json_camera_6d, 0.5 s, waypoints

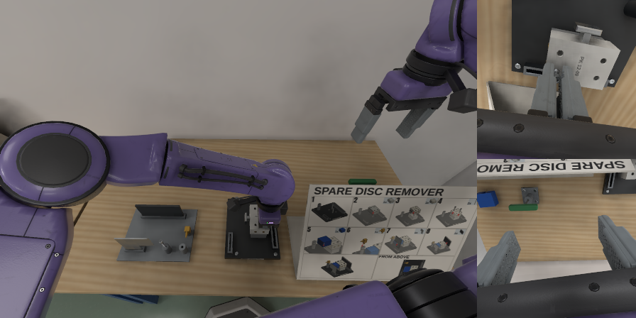R 297 -55 411, 0 65 76, -99 11 -9, 94. L 74 181 573, 0 65 76, 2 -76 65, 9. Base. Camera 659, 0 -65 -76
{"right": {"position": [0.297, -0.055, 0.411], "rotation": [0.143, 0.753, -0.643, -0.990, 0.108, -0.094], "gripper": 0.094}, "left": {"position": [0.074, 0.181, 0.573], "rotation": [-1.000, -0.012, 0.010, 0.016, -0.757, 0.654], "gripper": 0.009}, "base": [0.000, 0.000, 0.000]}

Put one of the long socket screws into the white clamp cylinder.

{"right": {"position": [0.297, -0.055, 0.411], "rotation": [0.143, 0.753, -0.643, -0.990, 0.108, -0.094], "gripper": 0.094}, "left": {"position": [0.075, 0.183, 0.576], "rotation": [-1.000, -0.012, 0.011, 0.016, -0.758, 0.652], "gripper": 0.000}, "base": [0.000, 0.000, 0.000]}
